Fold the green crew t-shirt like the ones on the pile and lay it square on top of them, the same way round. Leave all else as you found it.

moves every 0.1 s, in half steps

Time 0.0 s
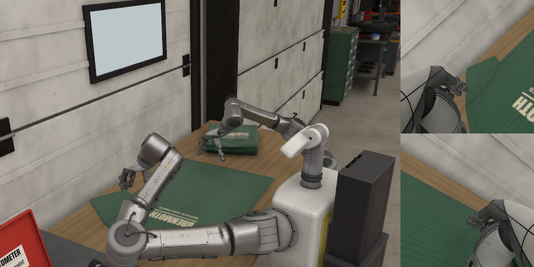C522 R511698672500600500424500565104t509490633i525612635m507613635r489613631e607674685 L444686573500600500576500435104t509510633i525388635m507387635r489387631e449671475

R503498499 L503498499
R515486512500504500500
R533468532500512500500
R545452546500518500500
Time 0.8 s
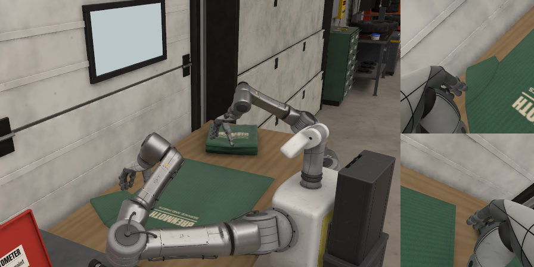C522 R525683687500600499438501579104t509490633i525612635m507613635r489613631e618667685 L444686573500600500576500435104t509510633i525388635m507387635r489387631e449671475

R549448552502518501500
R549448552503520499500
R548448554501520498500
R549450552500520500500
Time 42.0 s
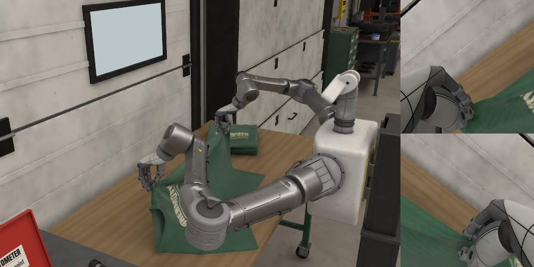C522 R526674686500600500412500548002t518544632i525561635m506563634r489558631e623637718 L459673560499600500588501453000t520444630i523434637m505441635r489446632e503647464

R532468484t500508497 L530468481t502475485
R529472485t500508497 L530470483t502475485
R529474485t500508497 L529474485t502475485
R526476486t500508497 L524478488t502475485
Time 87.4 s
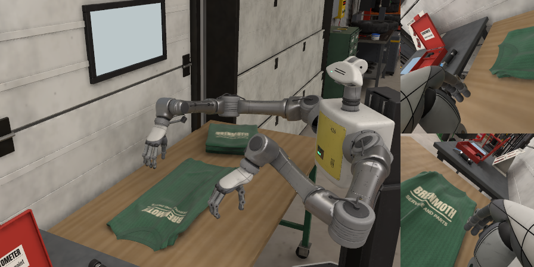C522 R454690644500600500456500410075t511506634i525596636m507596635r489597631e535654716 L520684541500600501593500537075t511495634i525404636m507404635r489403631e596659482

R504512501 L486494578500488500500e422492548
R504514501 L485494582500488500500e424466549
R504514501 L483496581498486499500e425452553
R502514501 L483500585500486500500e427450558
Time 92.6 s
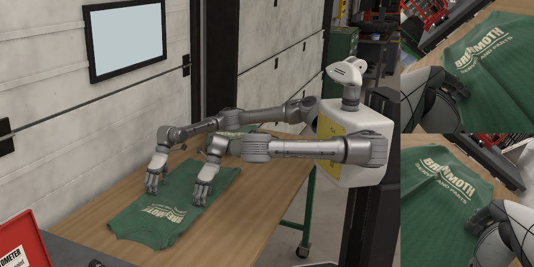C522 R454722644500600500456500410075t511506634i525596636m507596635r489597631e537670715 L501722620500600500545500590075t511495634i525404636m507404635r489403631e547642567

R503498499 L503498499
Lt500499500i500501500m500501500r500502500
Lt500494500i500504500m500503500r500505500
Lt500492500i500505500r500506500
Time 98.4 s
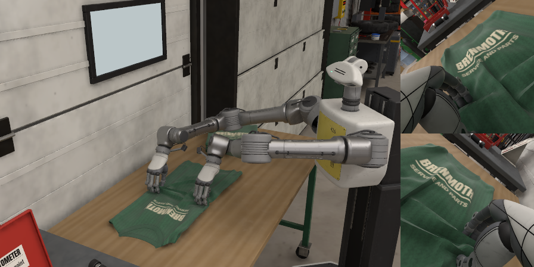C522 R454722643500600500456499410030t515531633i524576635m506578635r489575631e537670715 L501722620500600500545501590049t513483634i525417635m507417635r489416632e547643567

R502506501t499495501i500501500m500501500r500501500 Lt500493500i500503500m500501500r500506500
Rt498492501i500503500m500502500r500505500 Lt501486498i499507499m500503499
Rt498491501i500504501m500503501r500506500 Lt501482497i499509498m500504499
R502504501t498491501i501505501 Lt501485497i499509498m500505499r500503500
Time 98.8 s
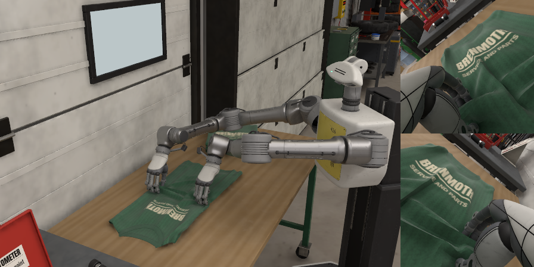C522 R454722644500600500456500410035t515526633i524577635m506579634r489579631e537670715 L501722620500600500545500590034t515471632i524423634m507420634r489422632e547643567

Rt499492501 Lt500493499i500505500r500503500
Rt499494501i501504501m500502501 Lt499500501i500501501m500502501r500504500
Rt499495501i500504501 L503504499t498504502r500503500
Lm500501501r500504500
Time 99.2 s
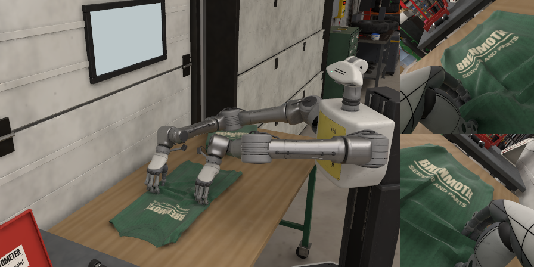C522 R454722644500600500456500410044t514520634i525579636m507580635r489581632e537670715 L501722620500600499544501590025t516466632i524427635m507423634r489426632e547643567

Ri500504500 Lt499504501
R503504499t501503500i500499500m500498500r500498500 Lt499504501m500501501
Rt501508499i500495499r500494500 Lt499506501i501498501m500500501r500498500
R503506499t501514497i500491498m500496499r500493500 Lt499508501i501496501m500499501r500494500
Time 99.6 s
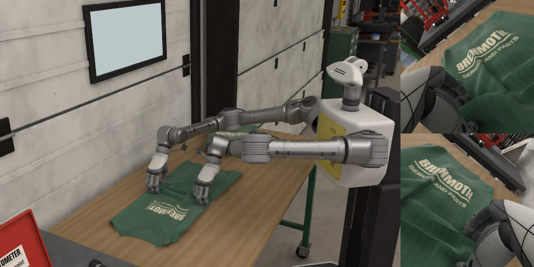C522 R454722644500600500456500410042t514521634i525579636m507579635r489579632e537670715 L501722620500600499544501590026t516468633i524427635m507424635r489428632e547643567

Rt502519496i499489498m500495499 L502504501t499508501r500493500
R503504499t501513497r500497500 Lt499508501i500496500m500498500
Rt500505499i500495500r500497500 L503504499t499507501i500496500
Rt499504499i500495499m500497500r500496500 Lt500502500i500499500m500499500r500503500
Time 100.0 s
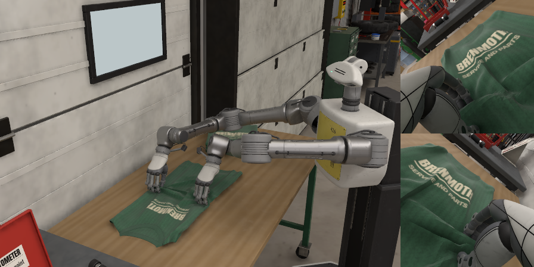C522 R454722643500600500456500410021t516535632i524571634m506574634r489572632e537670715 L501722620500600499544501590035t514475634i525423635m507423635r489422632e547643567

R502504501t499502500 Lt500495500i500503500m500502500r500507500
Rt499500501i500497500m500499501r500497500 Lt501488498i499507499m500503500
Rt499498501i500499501 Lt501483496i499509498m500505499
Rt499503500i500496500m500499500r500498500 Lt501486496i499508498
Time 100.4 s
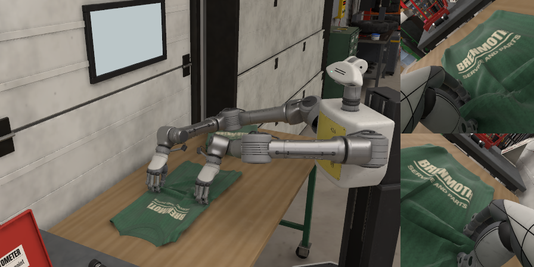C522 R454722643500600500456500410020t516535632i524569635m506572635r489569632e537670715 L501722620500600500545500590018t517463631i524430634m507426634r489428632e547643567

R504506500t500505499i500495499m500497500r500497500 Lt500491498i500506499m500504500r500502500
Rt500510497i499493498m500496499 Lt499495499m500503500
R504504501t500511497i499492498m500496499r500497500 Lt499495499i500504499m500503500r500503500
Rt500510497 L502504501t499494499i500505499m500503500r500503500
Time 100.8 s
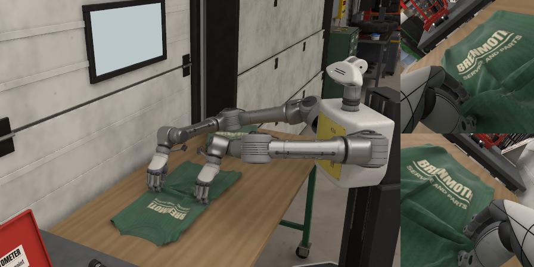C522 R454722644500600500456500410014t517538632i524567634m506569634r489567632e537670715 L501722620500600499545501590011t517459631i524433633m507429634r489431632e547643567

Rt500509498m500497500 Lt499494499m500503500
R503504499t500508498r500498499 L503504499t499494499m500503500r500502500
Rt500507498 Lt499494498i499505499m500503500r500502500
Rt500510497i500493498m500497499r500497500 Lt500493498i499506499m500504500r500502500
Rt500510497i499492498 Lt500493498r500502500
R503506499t500511497 Lt500493498
Rt500511497m500497500 Lt500492497i500506498m500504499r499502500
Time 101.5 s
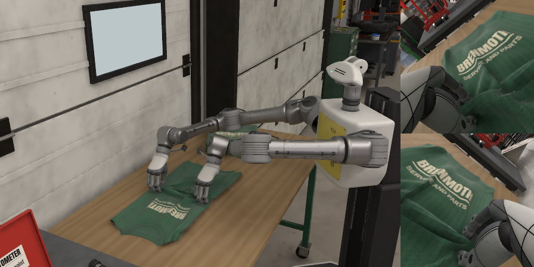C522 R454722643500600500456500410012t517538633i524565634m507567634r489565632e537670715 L501722620500600499545501590009t517458632i524435634m507431634r489435632e547643567

R502504501t500511497 L503504499t500492497
Rt500511496i500492498r500498499 Lt500492497
Rt501512496m500496499 Lt500492497
Rt501512496r500497499 Lt500492497
Rt501512496i499492498 Lt500492497
Rt501512496 Lt500492497
Rt501512496 Lt500492497
Rt501512496i499492497 Lt500492497
Rt501512496 Lt500492497
Rt501512496 Lt500492497
Rt501512496 Lt500492498i499506499
Rt501512496 Lt500492498
Rt501512496 Lt500492497
Rt501512496 Lt500491497i499507498m499505499r500502500
Rt501512496 Lt500491497
R503504499t501512496 Lt500491497
R502500501t501512496 L503502499t500490497
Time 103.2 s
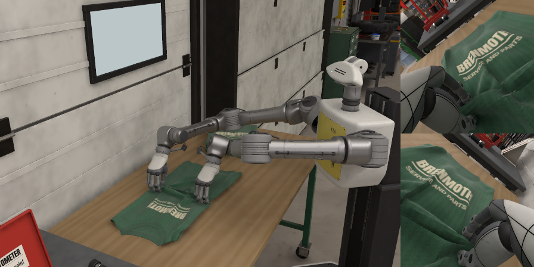C522 R454722643500600500456500410010t517539633i525564635m507566634r489563632e537670715 L501722620500600499545501590008t517458632i525436634m506433634r488438632e547643567

R502498501t501512496 L504500500t500490497m500504499
R503496499t501512496 L504498500t500490497
R503492499t501512496 L504494500t500490497i499507498
R503488499t501512496 L504492500t500490497m500505499
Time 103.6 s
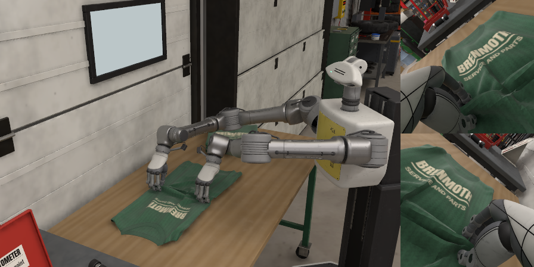C522 R454721644500600500456500410009t517539633i525564634m507565634r489563632e537670715 L501721620500600500545500590007t517458632i524436635m506433635r488438632e547642567

R503486499t501512496 L503488499t500490497i499508498r500501499
R503482499t501512496i499492498m500497499r500498500 L503484499502498501500t500489496r500502499
R503478499t501512496 L503480497t500489496i499508497m500505498
R502476501t501512496 L505476498t501489496i499509497m500505498
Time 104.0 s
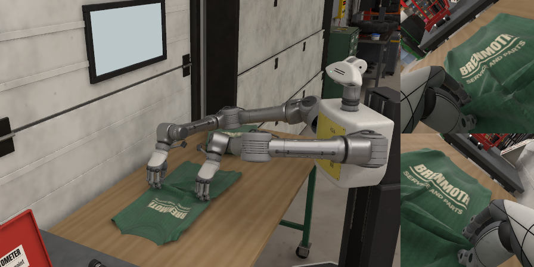C522 R454718644500600500456500410008t517540633i525563635m507565634r489562632e537669715 L501718620500600500544500590006t517458633i524437635m506434635r488439631e547641566

R502474501t501512496m499497499 L505474498501500498500t501488496
R500472500t501512496i498492497r500498499 L505472498t501488496
R500470500t501512496 L503470497t501488496
R500468500t501512496m500497499 L503468497t501488496m500505498r500501500
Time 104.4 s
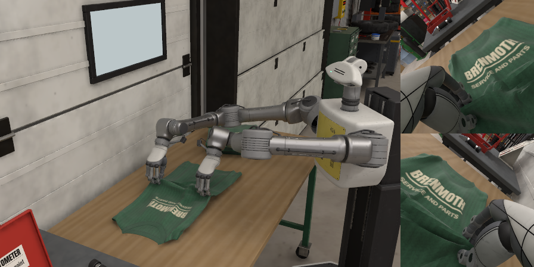C522 R454712644500600500456500410008t517540633i524563635m506564634r489562631e536666716 L502713620500600501544499590006t517458633i525437635m506434635r488439631e547638565

R500468500t501512496 L503466497t501488496
R503466499t501513496 L503466497t501488496e503470503
R503464499t501513496 L503466497t501488495e505456508
R503462499t501513496i500491497 L505462498t501488495e506456507
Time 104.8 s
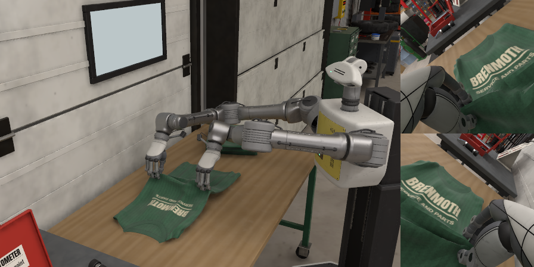C522 R453706644500600500456500410008t517540633i524563635m506564634r489561631e536663716 L502706620500600501544499590006t517458633i525437635m507435635r488440631e548631565

R501460498t501513495m500497499r500498500 L505460498t501488495e505466504
R501458498t501513495 L503460497t501488496
R501458498t501513495 L503460497t501488496e506474502
R502458501t501513496 L503460497t501488496e510458508
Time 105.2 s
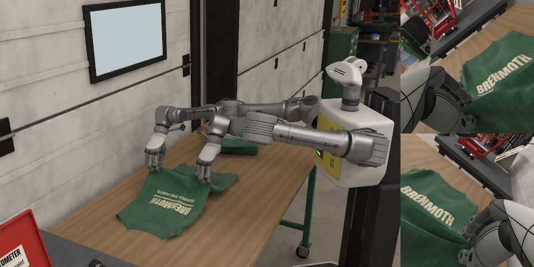C522 R453698644500600500456500410008t517540633i525563635m506564634r489561632e535659716 L502698620500600501544499590006t517458633i525437635m507435635r488440631e549624564

R502458501t501513496 L503458499t501488496e511454511
R502458501t501513496 L503460499t501488496e508468507
R503460499t501514495i498491497m500496499r500498499 L503462499t501488495
R501460496t501514495 L501462498t501488495
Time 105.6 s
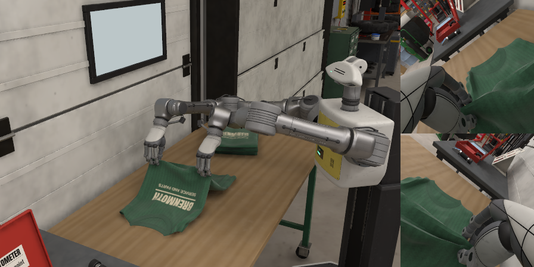C522 R453691645500600500456500410007t517540633i525563635m506564634r489561632e534655715 L502691620500600501544499590006t517458633i525437635m507435635r488440631e551616565

R503460497t501514495r500497499 L501460498t501488495
R504460500t501514495i499490497 L503460499t501488496e509476505
R504462500t501514495 L503462499t501488496e513464511
R502462501t501514495 L503462499t501488496e514462514
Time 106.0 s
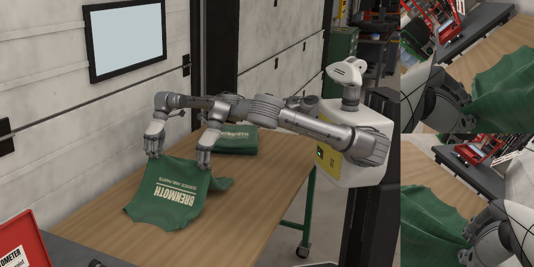C522 R453682644500600500456500410007t517540633i525563635m507563635r489560632e534651715 L502683620501600501544499590006t517458633i525437635m507435635r488440631e553609566

R501464498t501514495 L503462497t501488496e510472508
R503466497t501514495m500496499 L503466497t501488496e507484503
R503466497t501515495 L503466497t501488495
R504470500t501515495 L505468498t501488495
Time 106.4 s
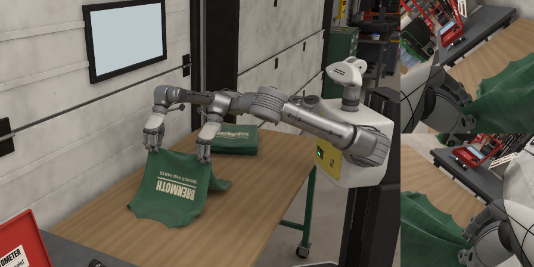C522 R453676644500600500456500410007t517540633i525562635m507563635r489560632e533647714 L502676619501600501544499590006t517458633i525437635m507435635r488440631e555604566

R503470499t501515495i498490497r500497500 L504468500t501488495
R503472497t501515495 L503472499t501488496
R503474497t501515495m499496498 L503476499t501488496
R503478499t501516494i498490496 L503478497t501488496e506486507
